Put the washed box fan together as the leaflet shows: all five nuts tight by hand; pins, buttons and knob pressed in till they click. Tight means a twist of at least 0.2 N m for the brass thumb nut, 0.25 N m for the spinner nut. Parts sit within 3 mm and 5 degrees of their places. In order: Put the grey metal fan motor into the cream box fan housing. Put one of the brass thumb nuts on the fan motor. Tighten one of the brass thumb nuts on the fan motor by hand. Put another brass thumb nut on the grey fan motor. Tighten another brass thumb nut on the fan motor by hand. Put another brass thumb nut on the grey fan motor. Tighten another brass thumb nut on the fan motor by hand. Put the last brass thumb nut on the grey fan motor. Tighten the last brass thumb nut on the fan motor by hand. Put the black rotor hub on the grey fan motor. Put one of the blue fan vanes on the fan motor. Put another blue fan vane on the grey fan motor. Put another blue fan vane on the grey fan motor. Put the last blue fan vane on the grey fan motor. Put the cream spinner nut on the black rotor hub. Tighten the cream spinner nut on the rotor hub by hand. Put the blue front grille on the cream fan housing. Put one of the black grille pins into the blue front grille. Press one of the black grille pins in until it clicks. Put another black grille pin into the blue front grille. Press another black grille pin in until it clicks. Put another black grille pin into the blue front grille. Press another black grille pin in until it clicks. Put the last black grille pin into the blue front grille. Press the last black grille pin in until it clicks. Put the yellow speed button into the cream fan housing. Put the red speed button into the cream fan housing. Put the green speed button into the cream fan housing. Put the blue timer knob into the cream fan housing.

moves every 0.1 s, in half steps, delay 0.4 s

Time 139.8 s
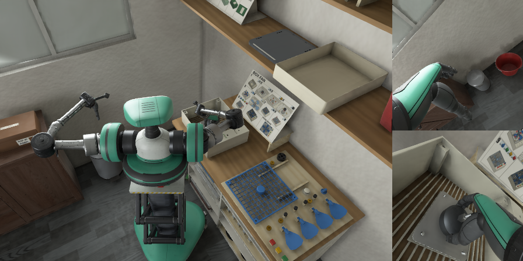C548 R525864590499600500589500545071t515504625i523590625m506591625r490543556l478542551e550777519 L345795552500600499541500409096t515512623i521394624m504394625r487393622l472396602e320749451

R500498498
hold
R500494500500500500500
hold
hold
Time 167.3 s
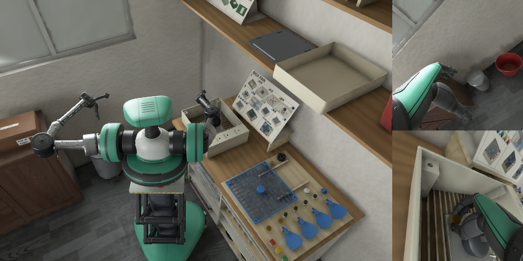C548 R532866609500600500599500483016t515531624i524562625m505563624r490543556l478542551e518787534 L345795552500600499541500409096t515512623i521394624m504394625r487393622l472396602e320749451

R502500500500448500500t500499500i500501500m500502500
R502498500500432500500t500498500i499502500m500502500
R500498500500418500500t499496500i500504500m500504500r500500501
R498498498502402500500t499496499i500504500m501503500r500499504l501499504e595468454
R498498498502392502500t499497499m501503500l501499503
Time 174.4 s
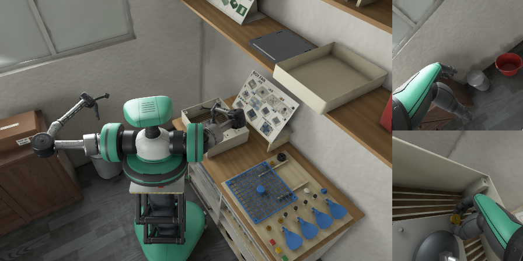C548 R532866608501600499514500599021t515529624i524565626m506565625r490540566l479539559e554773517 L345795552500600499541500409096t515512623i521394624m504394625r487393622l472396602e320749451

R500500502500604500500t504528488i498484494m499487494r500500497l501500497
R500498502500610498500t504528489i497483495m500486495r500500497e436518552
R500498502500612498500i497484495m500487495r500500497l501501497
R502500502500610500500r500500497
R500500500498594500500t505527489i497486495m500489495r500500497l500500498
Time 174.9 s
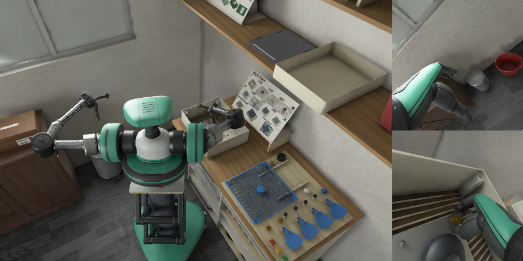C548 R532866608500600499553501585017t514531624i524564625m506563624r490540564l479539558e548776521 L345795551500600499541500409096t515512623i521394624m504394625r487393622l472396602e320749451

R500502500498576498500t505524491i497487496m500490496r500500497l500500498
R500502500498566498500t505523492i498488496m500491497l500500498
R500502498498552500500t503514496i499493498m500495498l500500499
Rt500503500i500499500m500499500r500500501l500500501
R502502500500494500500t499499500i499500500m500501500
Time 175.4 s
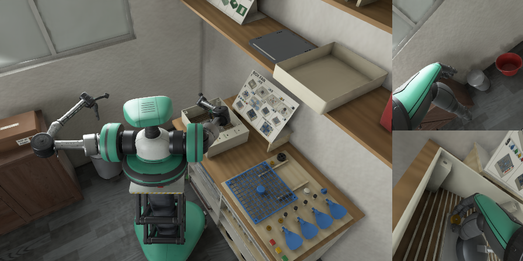C548 R532866609500600500600500508017t514531624i524563625m506562624r491540560l479540554e527784533 L345795552500600499541500409096t515512623i521394624m504394625r487393622l472396602e320749451

R502502500500462500500t500499500i499501500m500501500e563476488
R500500500502438500500t500499500i500502500m500502500
R500500500500426500500t500498500i500502500m500502500
R500498500500412500500t500495500i500505500m500506500r500500502l500500502
R500498500500396500500r500500504l500500503e591466451
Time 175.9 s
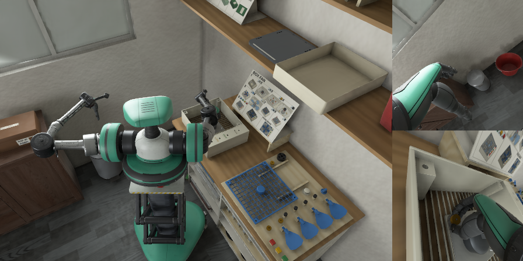C548 R532866609501600500599499485020t514529624i524565626m506564625r491540559l479540554e522785534 L345795552500600499541499409096t515512623i521394624m504394625r487393622l472396602e320749451

R500500498502390502500i500502500m500503500l500500503
R500502498502388502500t501500500r499501503l500500503
R502504498500388502500r499500502e555480453
R502504498500398500500r500500502e533474472
R502504498502438500500r500500502l500500501
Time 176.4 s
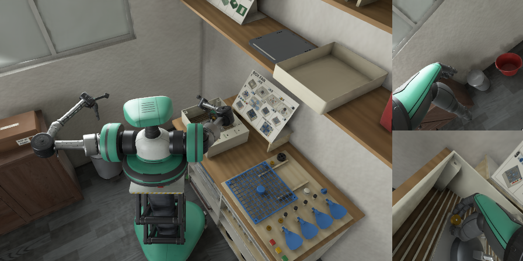C548 R532866609501600499579500561031t514523624i524570626m506570625r491539562l479540556e545777524 L345795552500600499541500409096t515512623i521394624m504394625r487393622l472396602e320749451

R502504500502478502500t498497500
R504504500t498496500
Rl501499501
R504502498t498501500i500495499m500497500
R502496498t498502500i500493499m500495500
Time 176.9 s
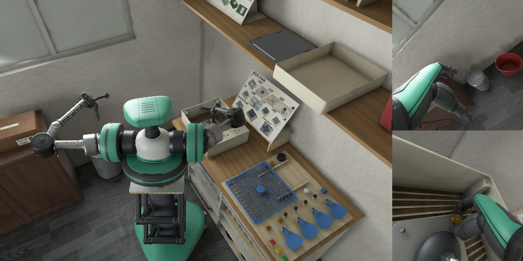C548 R531867608501600500513500599028t517527624i524570626m506570625r490540566l478540559e553773517 L345795551500600499541500409096t515512623i521394624m504394625r487393622l472396602e320749451

R502490500500502498500t499502501
R500490502500504500500t500502501i499500500m500495500
R500496500500514500500t500503500i499501500m500501500
R500498500500552500500t500501500i499499500m500499500
R500500500500590500500t501512496i499492498m500494497r500501498l500500498e467514530
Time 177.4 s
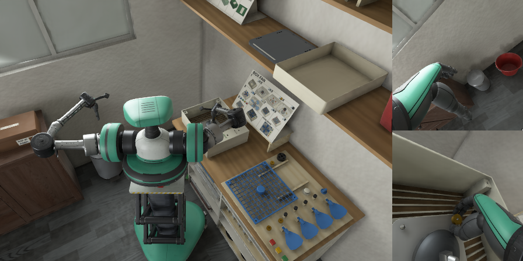C548 R532866608501600499513500599023t515528624i524565625m506566625r490540566l479539560e553772517 L345795552500600499541500409096t515512623i521394624m504394625r487393622l472396602e320749451

R498500502502608500500t503523492i499486496m500488495r500500497l500500497
R498500502500612498500t504529488i498484495m500486494r500500497e432520553
R500500502498614498500r500500497l501501497
R500500502498608500500t505529488i497485495r500500497
R500500502500592500500t506529488m499488495r500500497l501501498
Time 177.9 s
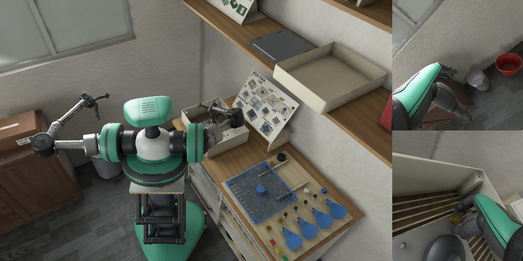C548 R532866608500600500556501583019t514530624i524565625m506564625r490540565l479539559e548775522 L345794551500600499541500409096t515512623i521394624m504394625r487393622l472396602e320749451

R500500502498574498500r500500497l500500498
R502502502498566498500t506527490i498486496m499489496
R502502500498546500500t503513496i499493498m500495498r500500499
Rt500499500i500500499m501500500r500500502l500500501
R502502500500484500500i500501500m501501500
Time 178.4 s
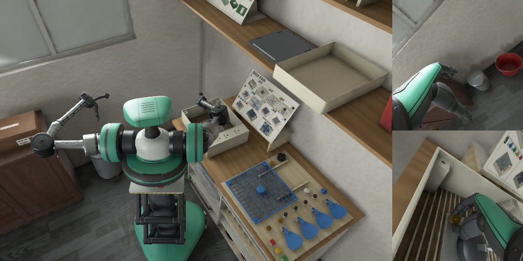C548 R532866609500600500600500505017t513531624i523563625m506563624r490540561l479540555e526783533 L345795551500600499541500409096t515512623i521394624m504394625r487393622l472396602e320749451

R502500500502454500500t500499500i500502500m500502500r500500501e577470485
R500498500502436500500t500499500i500502500m500502500
R500498498500424500500t500498500i500503500m500503500
R500498500500406500500t501495500i500503500m500505500r500500502l500500502
R500498500500394500500l500500503e588464449
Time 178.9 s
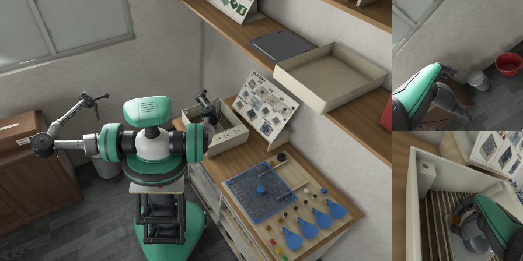C548 R532866609501600500599499489021t513529624i524565625m507564625r490540561l479540555e524784534 L345795552500600499541499409096t515512623i521394624m504394625r487393622l472396602e320749451

R500496500502388502500t502498500i500502500m500502500r500500502
R500498498500388502500t501502500i500499500m500498500r500500502l500500502e568474447
R502498498500388500500r500500502
R500498500502410500500t500505500i500496500m500497500r500500503l501499502e529478474
R502498502502454502500t500504500i500496500m500496500
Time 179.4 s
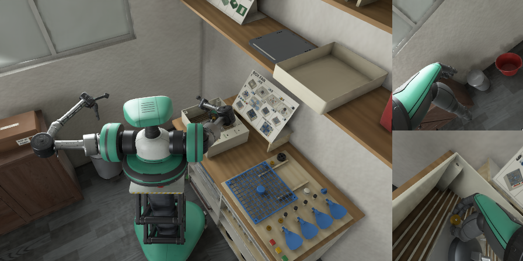C548 R531866609501600499568500573031t514523624i524569625m507570625r490540563l478540557e546775523 L345795552500600499541500409096t515512623i521394624m504394625r487393622l472396602e320749451

Rt500504500i500495500
Rt500499500i500495500m500502500
R500500500500524500500t501509498i499496499m499497499r500501499l500500499
R500500500500568500500t502521493i498491497m499491497r500500497l500500498
R500500500500600500500t503528489i498488495m499487495l500500497e462516535
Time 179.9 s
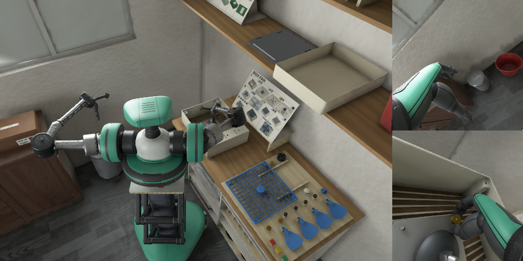C548 R531866608501600499513500599022t515528624i524565625m507566625r491540566l479539560e553771518 L345795552500600499541500409096t515512623i521394624m504394625r487393622l472396602e320749451

R502500502500610500500t504528489i498486495m500487495r500500497l501500497
R502500502500612498500r500500497
R504500502498612498500r500500497l501501497e414528553
R504500500498604500500r499500497
R502500498498584500500r499500497l500500498
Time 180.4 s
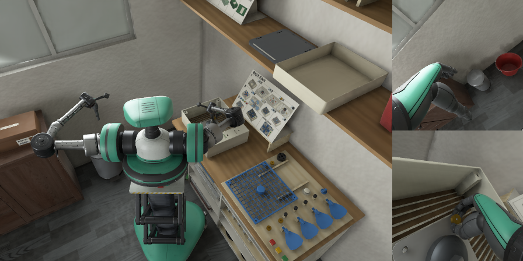C548 R531866609500600500569500572017t515531624i524563625m506565624r491540563l479539557e546775524 L345795551500600499541500409096t515512623i521394624m504394625r487393622l472396602e320749451

R502502498498568498500r500501497l500500498
R502502498498560498500t503523492i498490497m499490496
R502502496500538500500t501509498i499496499m500496499r500500501l500501500
R502502496500508500500t500499500i500501500m500501500l500500501
R502502498500472498500i500501500
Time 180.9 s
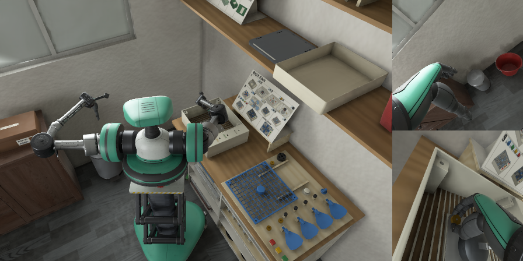C548 R531866609500600500600500500017t515531624i524562625m507564624r490540559l479540553e524783534 L345795552500600499541500409096t515512623i521394624m504394625r487393622l472396602e320749451

R502500498500444498500t499499500i500501500m500502500e580468482
R502498500500430500500t499499500i500502500m500503500
R500498500500414502500t499497499i500504499m500504500
R498498500500398502500i500503500m500502500e593462456
R498498498502390500500
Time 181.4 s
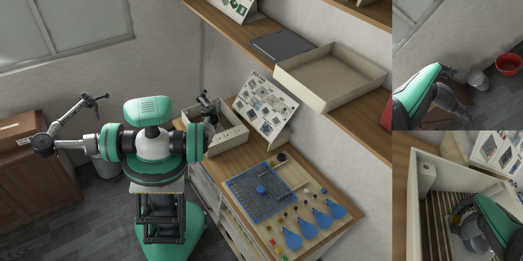C548 R532866609501600500600499497022t515528624i525565625m507566625r490540559l479540553e524783534 L345795552500600499541499409096t515512623i521394624m504394625r487393622l472396602e320749451

R498498498502386500500t501500501i499501501m500500501r500500506l500499506
R498498498500388502500t501502500i499500500m499500500e562476450
R498498496500392502500t501499500r500501505
R498498498502418502500t500504500i500495500m500495500
R500498500502460502500i500496500m500496500
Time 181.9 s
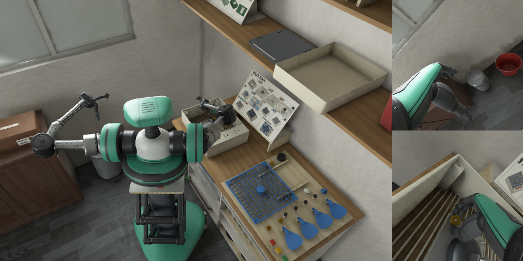C548 R532866609501600500565499576029t514525624i524568625m507569625r490540561l479539555e547775523 L345795552500600499541500409096t515512623i521394624m504394625r487393622l472396602e320749451

Ri500496500m500496500
R498498500500500500500t500499500i499500500m500496500
R498498500500528500500t500505498i499497499m500498499
R498498500500570502500t502518495i499491497m500494497r500500498l500501498e478508521
R498500500500600500500t503528490i499486496m499488495r500500497l501500497
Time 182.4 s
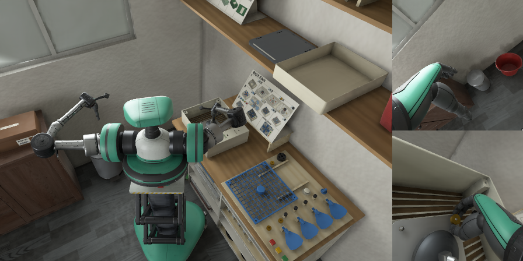C548 R532866608501600499514500599022t515528624i524565625m506565625r490540566l479539559e553772517 L345795552500600499541500409096t515512623i521394624m504394625r487393622l472396602e320749451

R500500500500610498500t504528489i498486495m499486494l501501497
R500500500500612498500t504528489i498486495m499486494r500500497l501501497e428524553
R502500500500614500500t504528489m500486494r500500497
R502500500498602500500m500486494l500500498
R500502500498582498500r500500497l500500498
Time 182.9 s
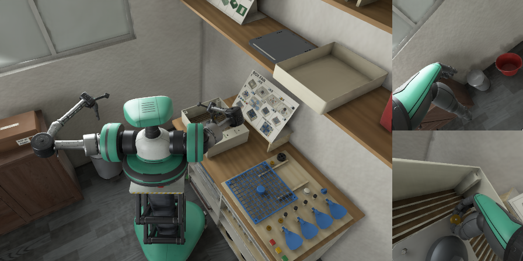C548 R531866609500600500570500571017t514531623i524563625m506564625r490540563l479539557e546775524 L345795551500600499541500409096t515512623i521394624m504394625r487393622l472396602e320749451

R500502498498568498500
R500502498498560500500t503522492i498491497m499489496l500500499
R500502498498534500500t501508498i499497499m500496499r500500501
R500502498500504498500t500499500i500501500m500501500l500500501
R502502498502470498500t500498500e551478492
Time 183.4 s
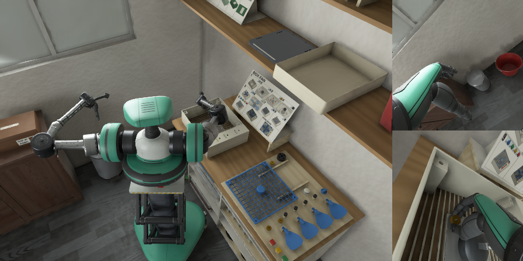C548 R532866609500600500600500493017t514530624i525562625m506564625r491540559l479540553e523783534 L345795552500600499541500409096t515512623i521394624m504394625r487393622l472396602e320749451

R502500500502444500500t500498500i500501500m500501500r500500501
R502500498500430500500t500498500i500502500m500502500
R500498500500414500500t499497500i500504500m500504500
R500498500500400502500m500503500e591464455
R500496500500390502500r500500501l500500501
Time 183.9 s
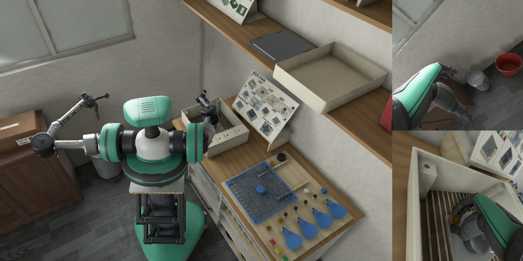C548 R532866609501600500600499499022t515527624i525564625m506565625r491540560l479540554e525782534 L345795552500600499541500409096t515512623i521394624m504394625r487393622l472396602e320749451

R500496498502388500500t500499500i499501500m500501500r500500502l500499502e576472446
R500498498502392500500i499501500l501498503
R500498498500396502500i499501500r500500502
R502498500500422502500t500499500r499500502l500500502e525486477
R502498500502464502500r499500502
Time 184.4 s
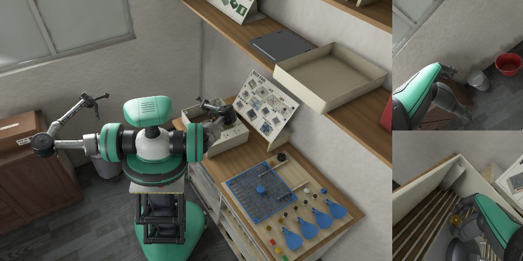C548 R532866609501600499562500578029t514524624i525568625m506569625r491540561l479540555e547774523 L345795551500600499541500409096t515512623i521394624m504394625r487393622l472396602e320749451

Rr500500502
R500500500l500500501
Ri500501500r500500501l500500502
Rt500504500i500496500m500496500r500500501
Ri500496500
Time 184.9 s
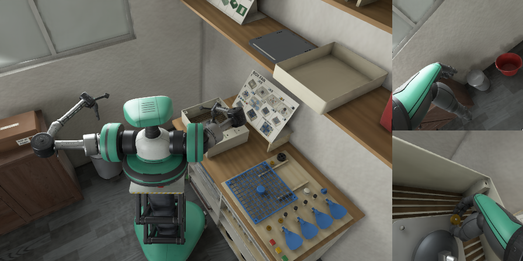C548 R531866608500600499513500599030t515524624i524569625m506569625r490540564l479539558e553771517 L345795552500600499541500409096t515512623i521394624m504394625r487393622l472396602e320749451

R500500500500502500500m500496500
R500500502500504500500t500503500i500496500m500496500
R498500500500532500500m500500501
R498500500500574500500t500498500i500496500m500501500
R500500500500602500500t501506499i499498499m500496498l500500499e457516542
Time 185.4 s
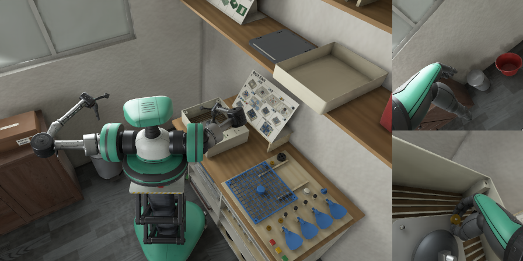C548 R532866608500600500514500599023t515528624i524566625m506566625r490540566l478539560e553771517 L345795552500600499541500409096t515512623i521394624m504394625r487393622l472396602e320749451

R502502500500612498500t502517495i498493498m499489496r500500497l501500498
R502502500498612498500t503528490i498488496m499484494l501500497
R502500500498612498500t503528489i498487495m499485494r500500497e410532553
R502502498498600498500t502528489i498487495m500485494r500500497l501500497
R502502498498580498500r500500497
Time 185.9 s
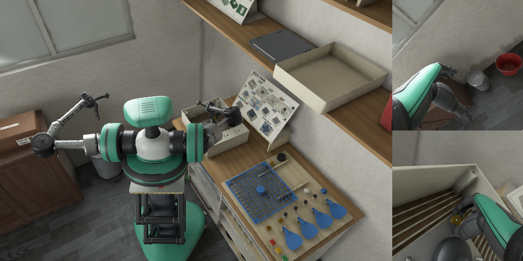C548 R531866609500600500579500562018t515530624i523562625m506565625r490540564l479539558e545775524 L345795552500600499541500409096t515512623i521394624m504394625r487393622l472396602e320749451

R500502498498566500500r500500497l501501498
R500502496498556500500t501522492i498490497m500489495l500500499
R500502496500534500500t500508498i499497499m500496499r500500501
R500502496500504500500t500499500i500501500m499500500l500500501
R500502498500468500500t500499500m499501500l500500501
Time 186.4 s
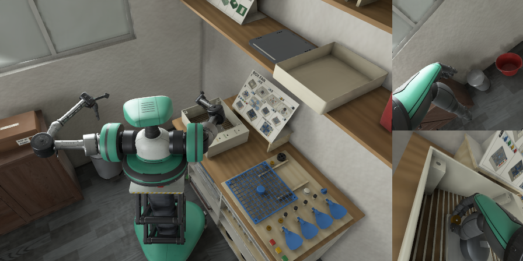C548 R532866609500600500600500493017t516531624i524561624m506564625r491540560l480539555e522784534 L345795552500600499541500409096t515512623i521394624m504394625r487393622l472396602e320749451

R502500498500442500500t499498500i500501500m500502500e584468482
R500500498502430500500t499498500i500501500m500502500
R500498500502416500500t499497500i500503500m500504500
R500498500500398500500t499497500e591462457
R500496500500390500500
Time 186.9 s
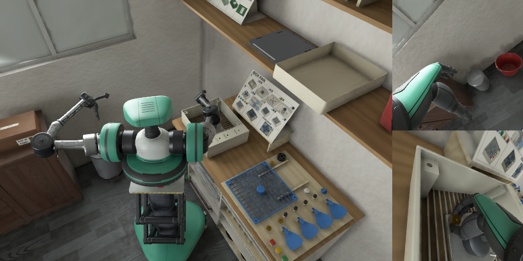C548 R532866609500600500600500499022t516528624i524564625m506566625r491540561l479539555e525783534 L345795552500600499541499409096t515512623i521394624m504394625r487393622l472396602e320749451

R500498498500388502500t500501500i499500500m500499500r500500502l500500502
R500496498502390502500t500501500r500501503l500500503e562478450
R500496498502394502500i500501500m501499500r499500504l500500503
R500496500502422502500t500504500i500496500m501495500l500500502
Rt499504500i500501500
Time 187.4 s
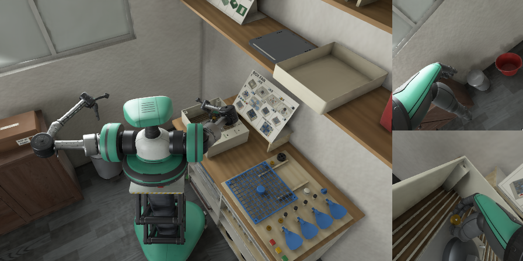C548 R532866609501600499563501578028t515525624i524567625m506569625r491540562l479539556e547775523 L345795552500600499541500409096t515512623i521394624m504394625r487393622l472396602e320749451

R500498502m500497500
R498498500500502500500t500501500m500501499
R498500500500530500500t501511497i500494499m499493497r500501499
R498500500500574500500t502522493i499487497m499487495r500500497l501500498e477510523
R498500502500602500500t504529488i498484495m499484493
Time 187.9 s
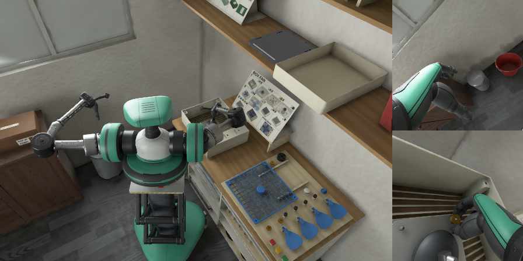C548 R532866608500600500514500599023t515529624i523568625m507566626r490540566l478539559e553772517 L345795552500600499541500409096t515512623i521394624m504394625r487393622l472396602e320749451

R498500502500612500500t504527489m500485494r500500497l501501497e440518550
R500500502500614500500t504528489r500500497
R500500502500612498500l501500498
R500500502498600498500t505528488i498487496r500500497l500500498
R500502500498580500500
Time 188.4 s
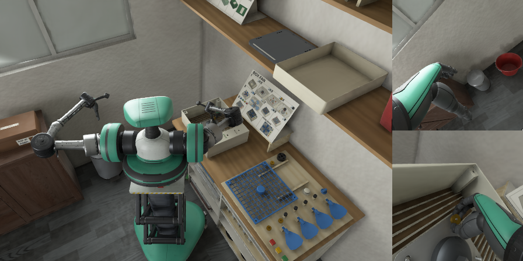C548 R531866608500600500572501570017t514532624i524564625m506563624r490540563l479539557e545775524 L345795551500600499541500409096t515512623i521394624m504394625r487393622l472396602e320749451

R502502500498568500500r500501497l500500498
R502502500498560498500t504521492i498490497m499490496
R500502498500536498500t501507498i499497499m500496499r500500501l501500500
R500502498500506500500t500499500i500501500m500501500l500500501
R502502500500470500500t499499500i500501500e547478492
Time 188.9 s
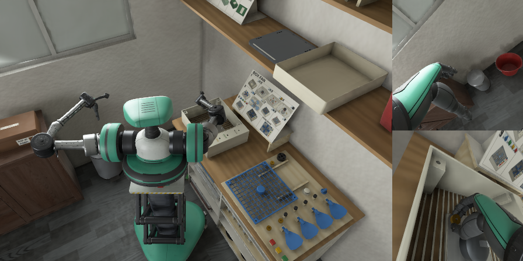C548 R532866609500600500599500488017t514531624i524564625m506563625r490540558l479540553e523784534 L345795551500600499541500409096t515512623i521394624m504394625r487393622l472396602e320749451

R502500500500444500500t499499500i500501500m500502500
R502500500500434500500t500498500i500502500m500502500
R500498500500420500500t500495500i500504500m500505500r500500501l501500501
R500498500502402500500t500495500i499504500r500500503l500500503e592464459
R500498500502392502500i499502500r500500504
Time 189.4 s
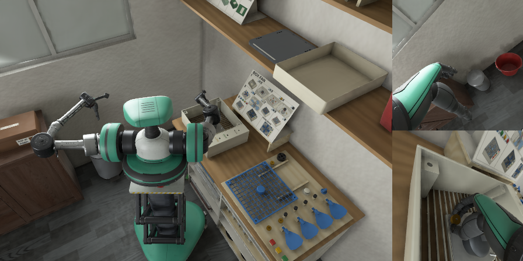C548 R532866609501600500600499499022t514529624i525566625m506565625r490540560l478540554e525782534 L345795552500600499541500409096t515512623i521394624m504394625r487393622l472396602e320749451

R500498498500388502500t501501500m500499500r500500505l500499504
R502496498500390502500t501504500m500499500e562476450
R502498498500396500500t501500500i500501500m500500501l501500502
R500498500502422500500t500504500i500495500m500496500
R502498500502462502500i500491500m500495500
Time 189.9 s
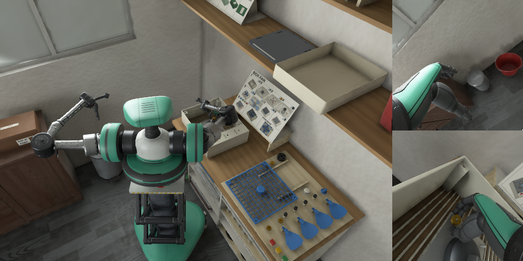C548 R531866609501600499555500583030t515524624i524570625m506569625r490540565l478539558e547775523 L345795552500600499541500409096t515512623i521394624m504394625r487393622l472396602e320749451

R502498502i500496501m500495500
R500500502500502502500t500503500i500501500m500500499
R500500500500528500500i499497499m500497499
R500500500500570500500t501513497i499492498m500493498r500501498l500500498e478508521
R500500502500600500500t502517494i498489497m500490497r500500497
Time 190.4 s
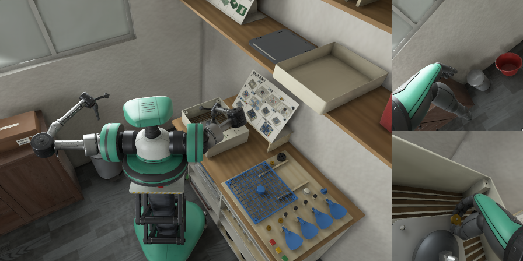C548 R531866608501600500513500599022t515528624i524565626m506565626r490540566l479539559e553772517 L345795552500600499541500409096t515512623i521394624m504394625r487393622l472396602e320749451

R500500502500612500500t504520493i498488497m500490496r500500497l501500497
R500500500500614498500t504523491i498488496m499490495r500500497e426524555
R500500500498612498500t505526490i498487495m499489495r500500497l501501498
R500500502498602498500t505528489i498485495m499488495r500500497l500500498
R500500500498582500500m500489495r500500497l500500498
